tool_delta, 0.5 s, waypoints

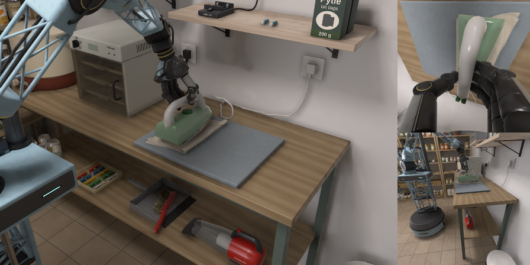R -46 602 1279, 35 94 -1, -78 30 55, 21, tips 0 -21 175, 30 20 178, 0 23 178, -30 24 178. Camera 1631, 0 50 87, 100 0 0

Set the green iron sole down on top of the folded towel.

R501503505498500500485t500515494i500491497m500486495r500488496
